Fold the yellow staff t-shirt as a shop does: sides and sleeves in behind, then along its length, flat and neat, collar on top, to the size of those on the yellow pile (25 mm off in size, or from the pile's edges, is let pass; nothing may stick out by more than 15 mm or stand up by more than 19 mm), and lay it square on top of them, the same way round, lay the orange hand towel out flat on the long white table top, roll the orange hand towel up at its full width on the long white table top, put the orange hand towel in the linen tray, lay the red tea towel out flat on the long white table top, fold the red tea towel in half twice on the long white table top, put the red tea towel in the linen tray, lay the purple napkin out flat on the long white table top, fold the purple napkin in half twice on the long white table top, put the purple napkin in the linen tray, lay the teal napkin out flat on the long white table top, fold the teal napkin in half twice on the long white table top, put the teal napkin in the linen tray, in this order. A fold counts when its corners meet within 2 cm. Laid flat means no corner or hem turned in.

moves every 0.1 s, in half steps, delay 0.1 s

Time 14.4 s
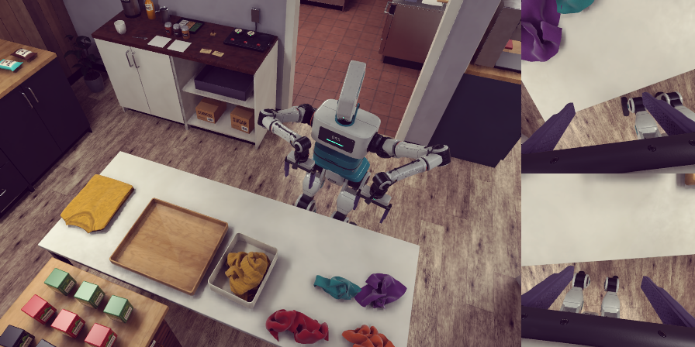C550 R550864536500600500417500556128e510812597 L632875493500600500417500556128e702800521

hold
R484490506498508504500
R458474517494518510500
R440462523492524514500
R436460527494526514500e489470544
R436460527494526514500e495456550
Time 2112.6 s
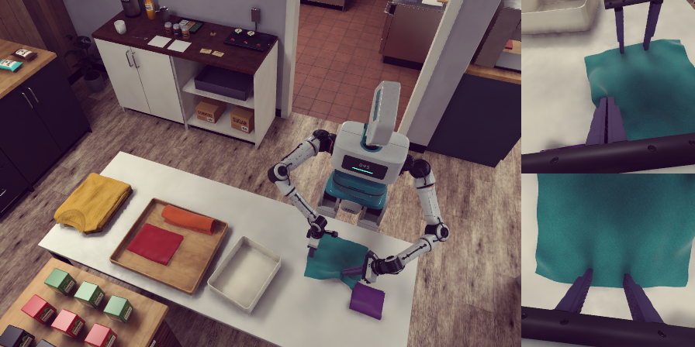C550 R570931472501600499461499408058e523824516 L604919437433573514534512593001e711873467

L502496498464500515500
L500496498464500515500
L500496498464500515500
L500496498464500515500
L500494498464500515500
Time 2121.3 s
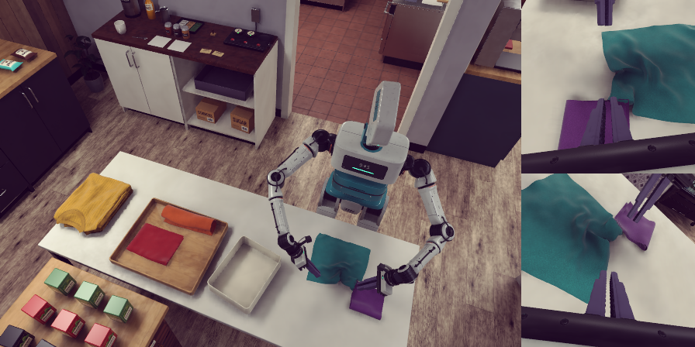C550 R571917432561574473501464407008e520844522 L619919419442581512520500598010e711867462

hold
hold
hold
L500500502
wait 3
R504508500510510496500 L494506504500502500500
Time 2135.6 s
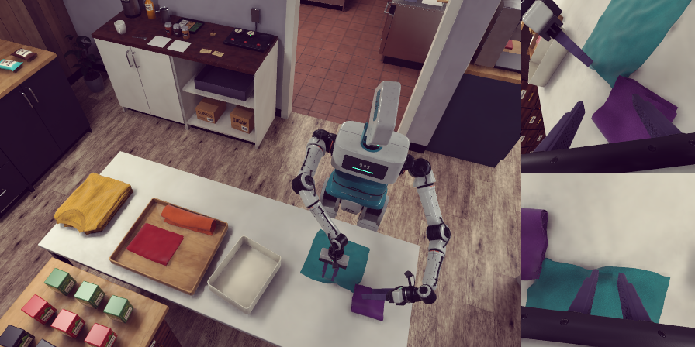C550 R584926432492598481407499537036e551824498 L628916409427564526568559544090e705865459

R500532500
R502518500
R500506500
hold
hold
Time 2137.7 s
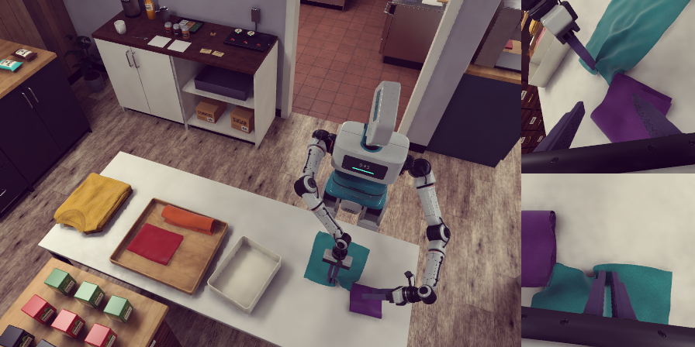C550 R588928430486592465407499537011e552824498 L627916409427564526568559544090e706866459

R502474494468500513500e488500504
R504474494466500513500e492510502
R504476492466500513500
R504478488464500515500
R506482488464500515500e512534498
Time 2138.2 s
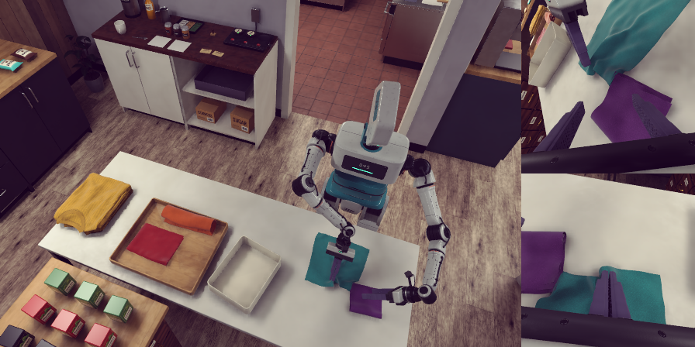C550 R588921428475574438407499537002e551825498 L627916409427564526568559544090e705865459

R508482488464500513500e510544498
R506480490464500513500e514544498
R506478490464500515500e514550500
R508478490464500515500e516554502
R506478492466500513500e514556506
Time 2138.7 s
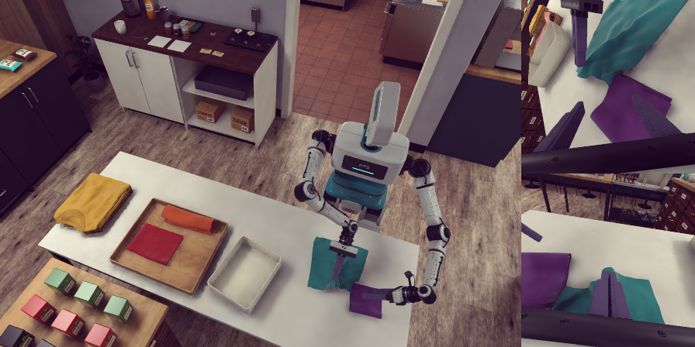C550 R590915425467546418407500537002e554838498 L628916409427564526568559545090e706866459

R504486496478500508500e508538506 L500500500
hold
hold
hold
hold
R508492510
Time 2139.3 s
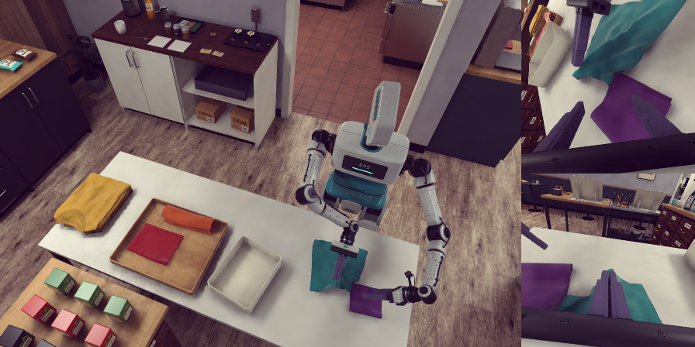C550 R591914424466537414407500537002e555843498 L628916409427564526568559545090e705865459

R518486520
R522482522
R520482522
R520484522
R520484522
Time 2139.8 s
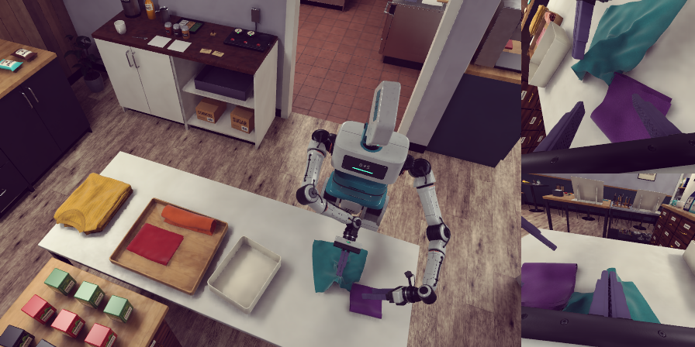C550 R595910429466537414407500537002e557842498 L628916409427564526568559544090e705865459

R520482522e514492496
R518484522e514492494
R510490512
R504498504
hold
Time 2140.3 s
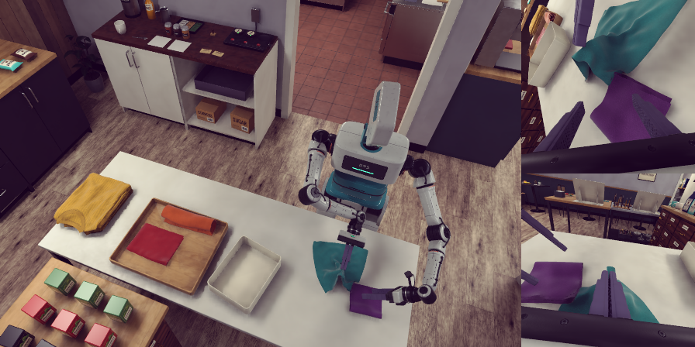C550 R600906434466537414407500537002e559841497 L628916409427564526568559545090e706866459

hold
R500500500
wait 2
R502492502 L496504498498504504500
R502486502 L492508496496508506500
R502484504 L490510494494508508500
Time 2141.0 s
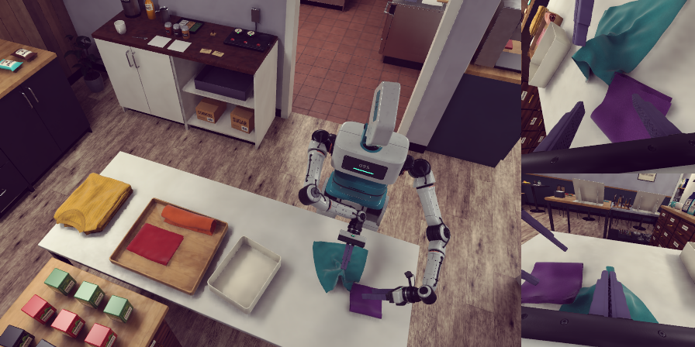C550 R600905434466537414407500537002e558840497 L627917408427563527567561543090e703866459

R502482504 L490510496494508508500
R504482504 L490510496494508508500
R504486502 L490508496496508506500
R502492502 L494506498498506504500
hold
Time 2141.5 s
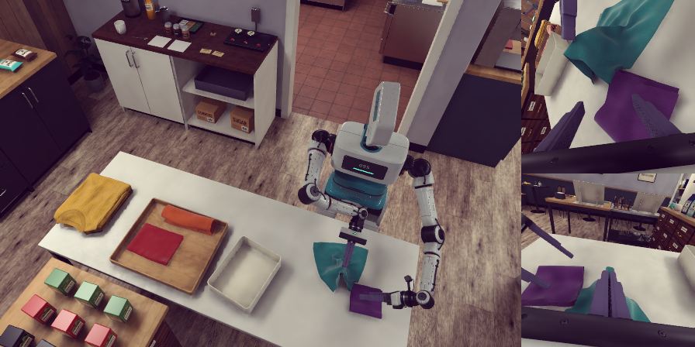C550 R601901435466537414407500537002e558838497 L624919407425558530566567535090e696865457

hold
hold
hold
hold
R504502504498490500500
R508502508498478500500e478482504
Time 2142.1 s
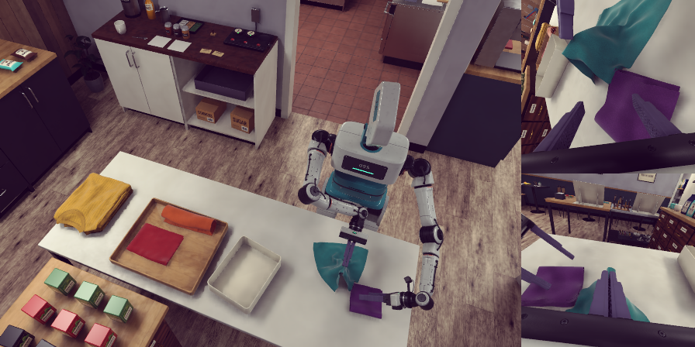C550 R601901435467537413407500536002e557838497 L624919407425558530566567534090e696865457

R508502510498474500500e472478506
R510502510496472500500e472480506
R510504510496472500500e470484508
R510502510498474500500e462494513
R510502512498474500500e452504519
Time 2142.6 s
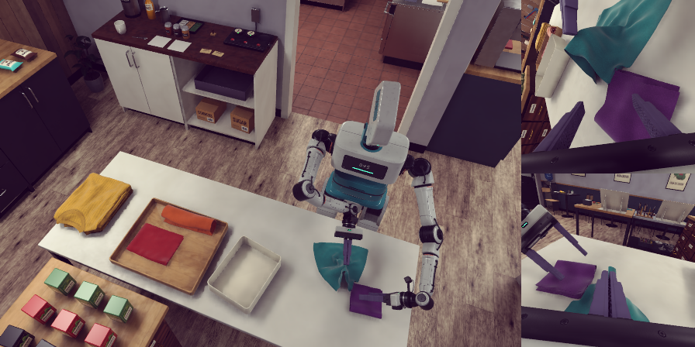C550 R604901438489534407401500512002e549833499 L624919407425558530566567534090e696864457

R508504514498474500500e448512525 L500500500
R508500512496474500500e448510527
R510502514496472500500e450510529
R510504514496472500500e449510533
R508502512498474500500e455510533
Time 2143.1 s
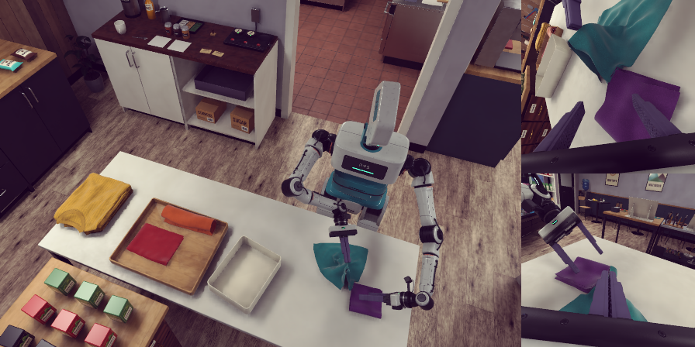C550 R606902442513531406401500486002e535836507 L624919407425558530566567534090e696864457

R506502508498484500500e472506520
Re490504508
hold
hold
R498500500
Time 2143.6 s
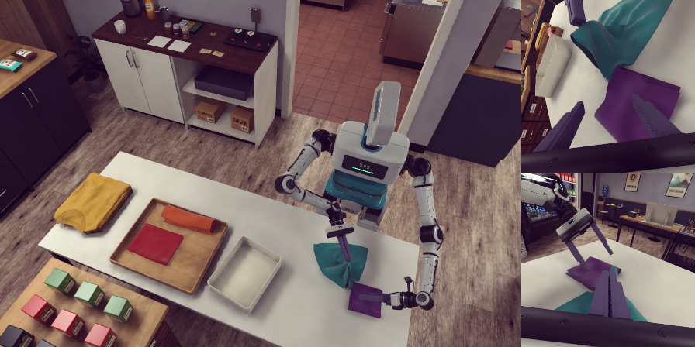C550 R608902443522530407403500477002e531837510 L624919407425558530566567534090e696864457

L500498500498502498491
R502500500500504500500 L494492506494508490500
R506502500500508500500e510522498 L488486510488516480484
R508502500500510500500e512526496 L484484512486520476500
R506502500500510500500 L484484512488520474486
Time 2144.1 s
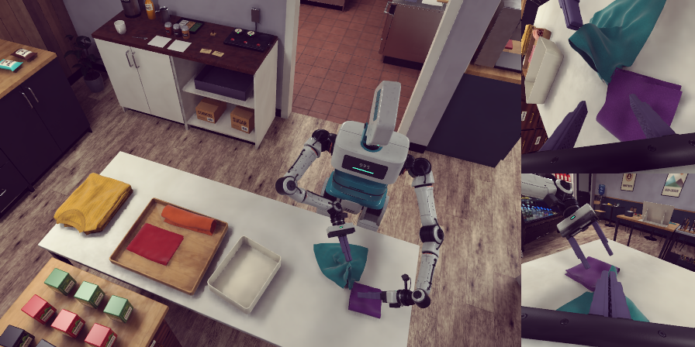C550 R608902443517530406402500482002e533841509 L622917409436569532576561522074e695861455

R506502500500510500500 L484484514488520474500
R506500498500510500500 L486482514486522476492
R506502500500510500500 L488482512486522476500
R506502500500510500500 L486482510488520476493
R508500498500510500500 L484482510488520476500
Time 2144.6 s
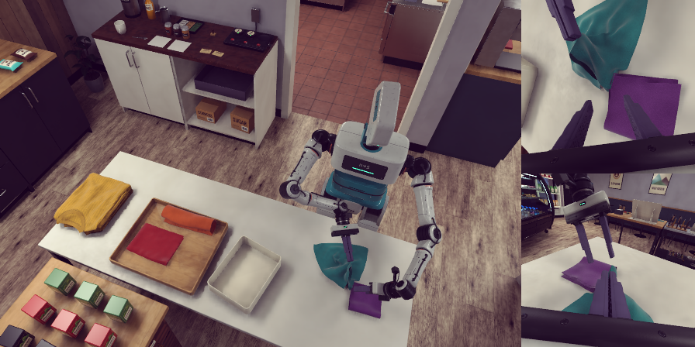C550 R610903443508530405400500491002e538845507 L618912412461586533591542498051e687854452

R506502500500510500500 L486482510486520476492
R506502500500510500500 L486480510486520474500
R506502500500510500500 L486480510486520474492
R508502500500510500500 L486480510486520476500e456464497
R506500498500510500500 L488480510488520476492e454464499
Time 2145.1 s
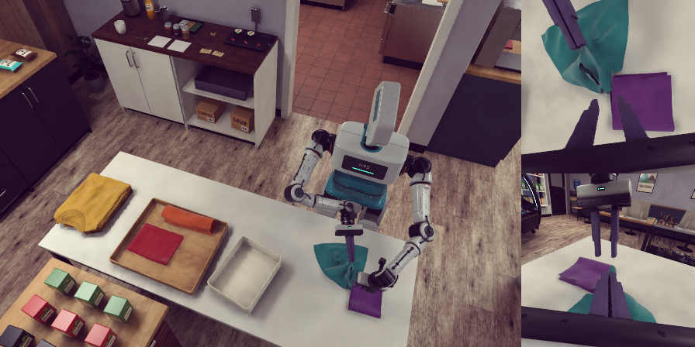C550 R612903442499530405400500501002e544850505 L614906415488596525595518476035e676846450

R508502500500508500500 L488480508488522476500
R504504500500508500500 L486482508488520476500
R504500500500506500500 L490486504492512486500
R502500500
L502500500500500500500
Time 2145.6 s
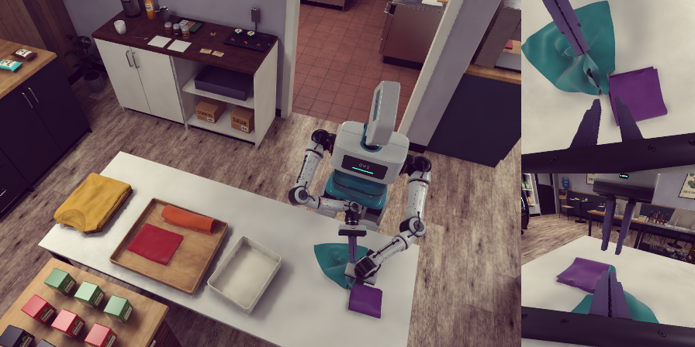C550 R613904442493530405400500507002e548853504 L611902416506598517593501463027e666840451

hold
L498504500498500500493
L496520500492500502500
L496538500486500506486
L496546500484500506500
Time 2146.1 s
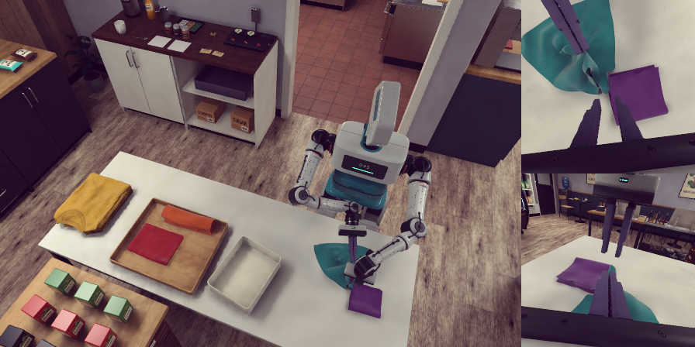C550 R613904442494530405400500507002e548853504 L611906416504599511593500462014e670844451

L496546502484500506494
L496544502484500506500
L496544500482500508493
L494544500482500508500
L496544502484500506500
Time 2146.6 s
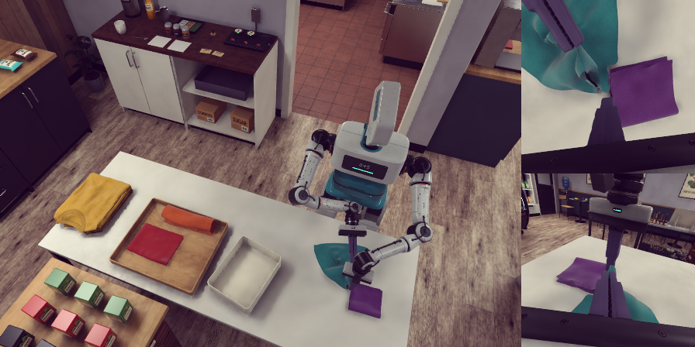C550 R613904442494530405400500507002e548853504 L609919417498600495593500463000e679852452

L498546504
L498544506498500502500
L498526504
hold
hold
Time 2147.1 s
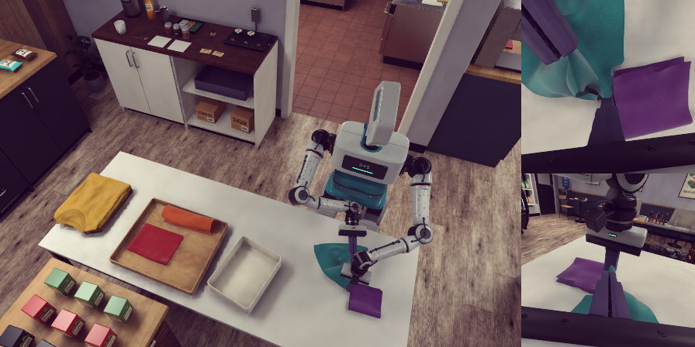C550 R613904442494530405400500507002e548853504 L609927418496600491593501463000e680857453

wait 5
L500506500
L500512502
L498516502
L498516502
L498510498
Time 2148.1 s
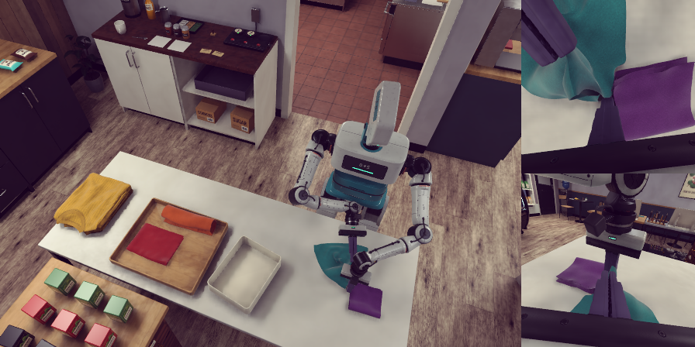C550 R613904442494530405400500507002e548853504 L609929418496600491593501463000e680858454

L498506494
L498506490
L498506490
L498506488
L498506488
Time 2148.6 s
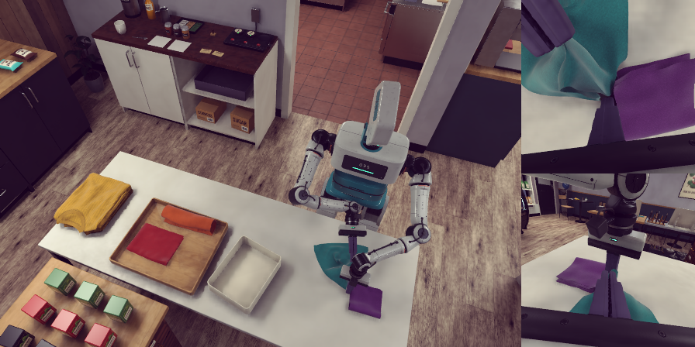C550 R613904442493530405400500507002e548853504 L608930416496600491593501462000e678857454

L498506492
hold
hold
R482508498508504498500e490490500
R462518497518510498500e480486504
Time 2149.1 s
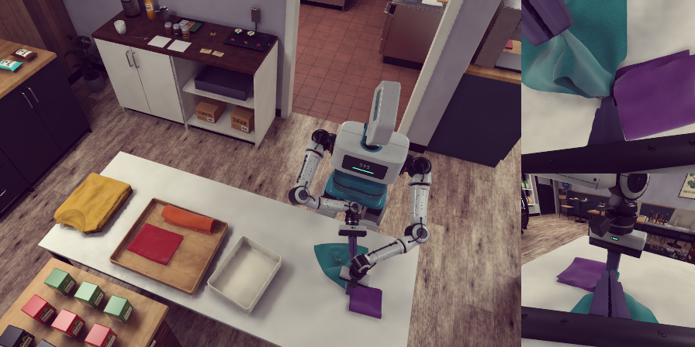C550 R613904442493531405400500507002e547852504 L608930415496600491593501462000e677857454

R454524497522512498500e474488508
R456526497522512498500e476490508
R456524495522512498500
R458524495522512498500
R466530497524508496500
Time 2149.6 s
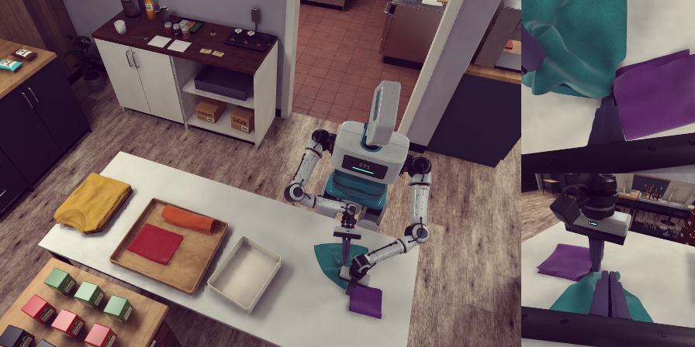C550 R600910441484550415402500518002e540849507 L608930415496600491593501462000e677857454

R474534496526502496500
R478532496526500496500e480480506
R480532496528500494500e482480504
R480530496528500494500e484482504
R480530496526500496509
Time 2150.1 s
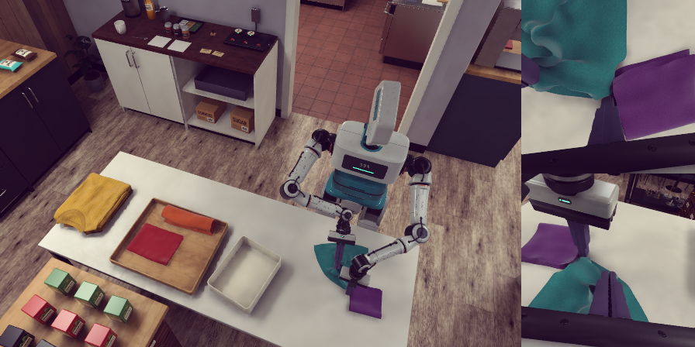C550 R594919441485570430402500520002e535845509 L608930415496600491593501462000e677857454

R488516496516500498500
R496506500
hold
hold
hold
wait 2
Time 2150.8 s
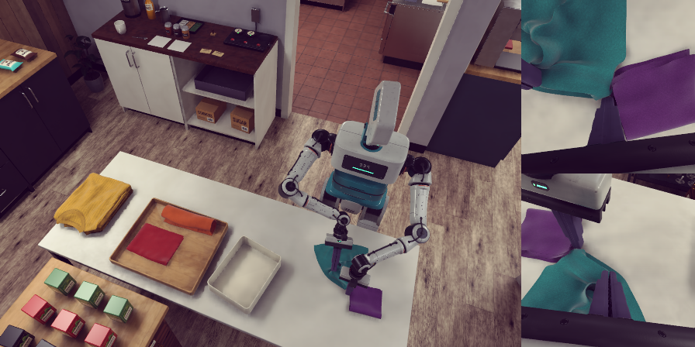C550 R591922440486576437402499520002e535844509 L608930415496600491593501462000e677857454

hold
hold
R500500500500500500511
hold
R498500500500500500511
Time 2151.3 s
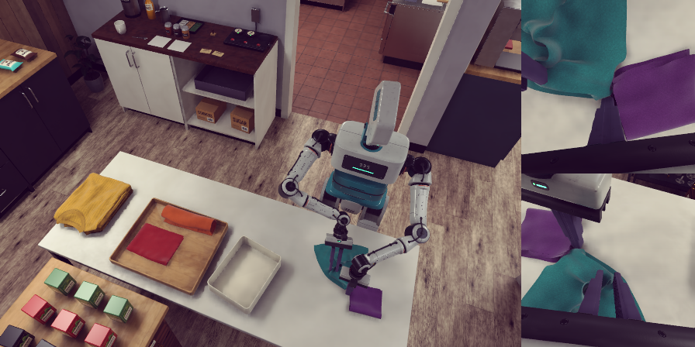C550 R591922441486576437402499520022e535844509 L608930415496600491593501462000e677857454

hold
R498498500500498500500
R496486506498490500500
R494472510498482500500
R492466512498478500500
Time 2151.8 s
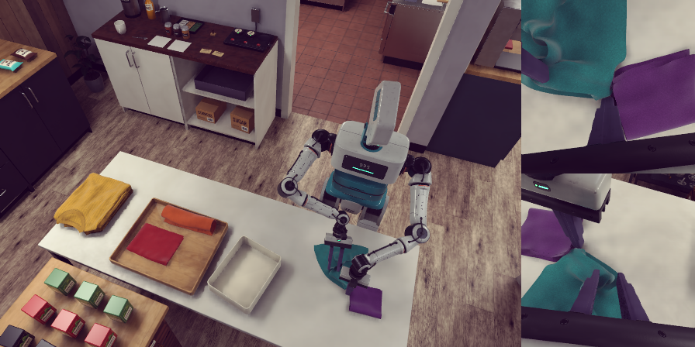C550 R591920442489576436401499515033e530842511 L608930415496600491593501462000e677857454

R492466512496476500500
R494466514496476500500e460464527
R494468512498480500500
R496480506500488500500
hold
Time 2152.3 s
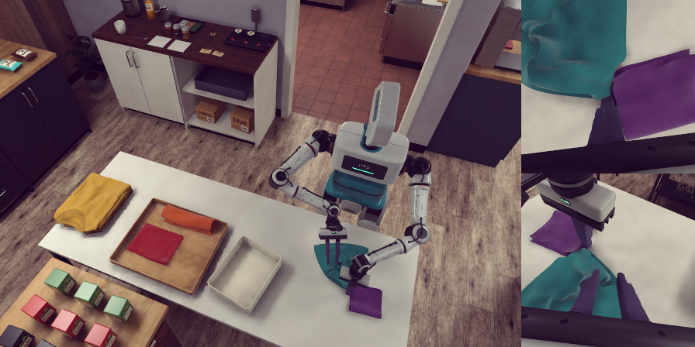C550 R589911445503574433400499495033e521834518 L608930415496600491593501462000e677858454

hold
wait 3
R498502498
hold
hold
R500502500
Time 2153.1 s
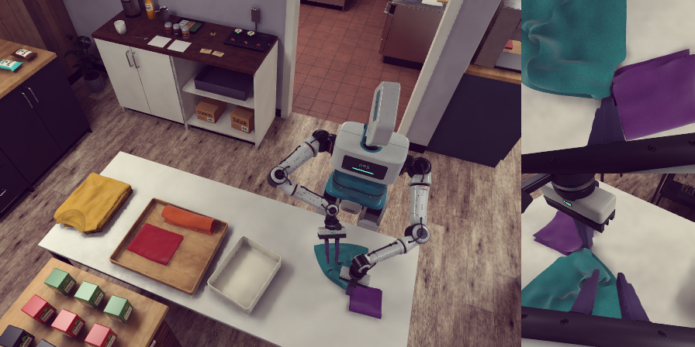C550 R589911445503574433400499494033e521834518 L608930415496600491593501462000e677858454

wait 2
R498502504504486506504
R496506508506472512507
R496506510508468514500
R496506512510468514509e496460502
R496506512510468514500e498456502
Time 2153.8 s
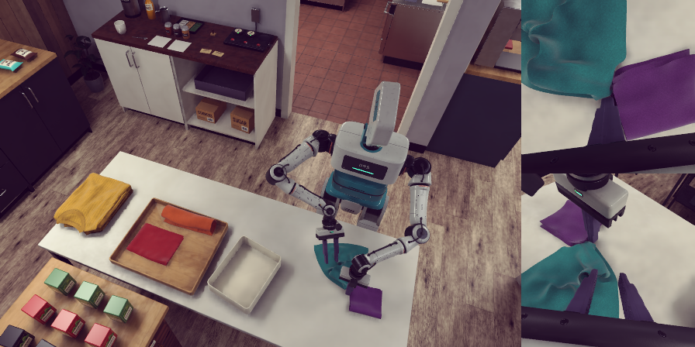C550 R588912447510578438404492475043e520827519 L608930415496600491593500462000e677857454

R494508512508468514503e502462500
R494508514510468514500e506460498 Le502498500
R496506512510468514503e510458494
R496506512510468514500
R494508514510470514503e508474496
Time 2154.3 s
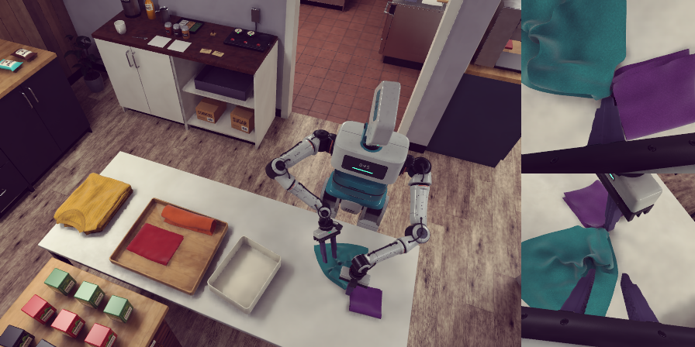C550 R587914451516585449418483446049e521816518 L608930415496600491593501462000e677857454

R494508512508470514500e504488498
R494508512508468514504e502494500
R494506512508468514500e500498500
R494506512510468514503e500502500
R492508512510468514500
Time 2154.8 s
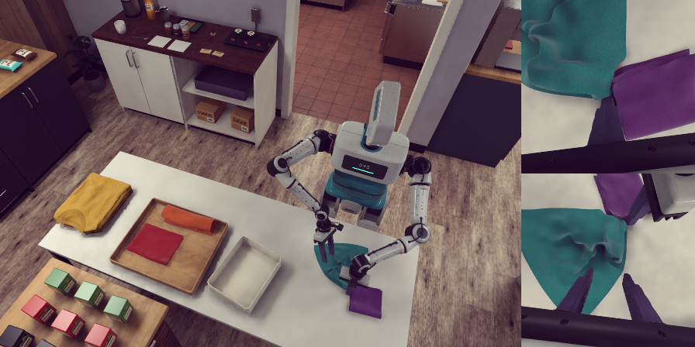C550 R585915455518591462440479423059e522814518 L608930415496600491593501462000e677857454

R494508512508466514503
R492506510508466516500
R492506514510468516503
R492506514508468514500
R492506512508468514503
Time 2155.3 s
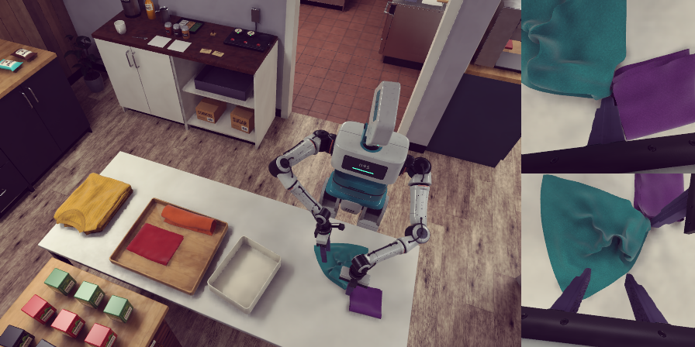C550 R583917458515596475470481407065e524812516 L608930415496599491593501462000e677857454

R490506512508468514500
R492506512510468514503
R490506512510470516500e520494484
R490506512508468516504e520492484
R490506510508468514500e518496486
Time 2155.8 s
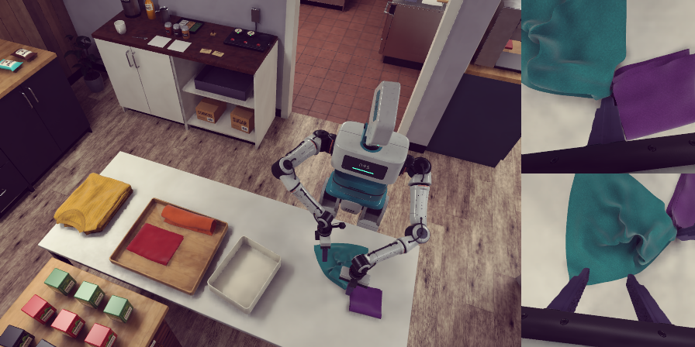C550 R581918462508599487502487401075e529812512 L608930415496600491593501462000e677857454

R492508510508470512500
R494518508508482510500
R498528504510494504500
R498534502510500502500
R498534500508500502500
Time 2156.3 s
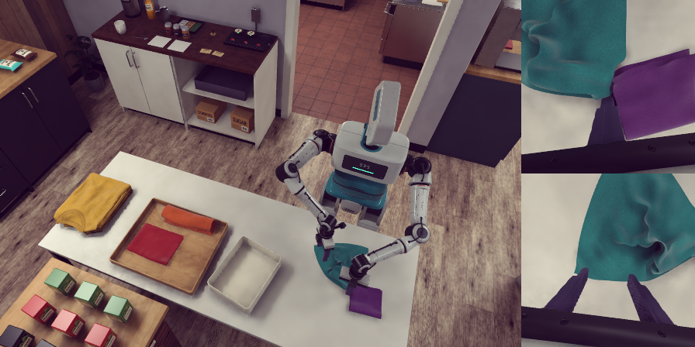C550 R579923464501600497520497402075e533816508 L608930415496599491593501462000e677857454

R500530502
R500526500
R498524498
R498522502500502500500
R494514514500510500500e486518508
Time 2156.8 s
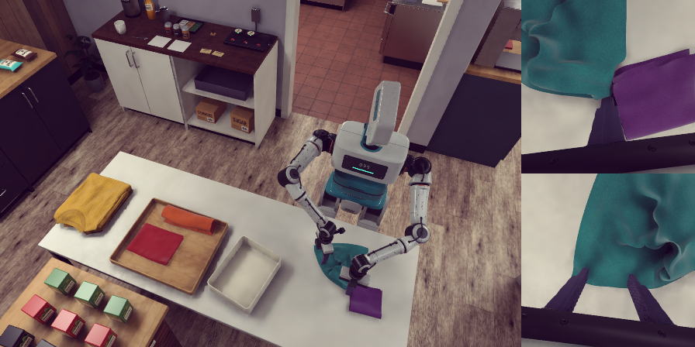C550 R579931464501600500520500402075e534821507 L608930415496599491593501462000e677857454

R488504526500518500500e474510516
R485504534500522500500
R485504532500522500500
R485504534500522500500
R485504534500522500500e472504522
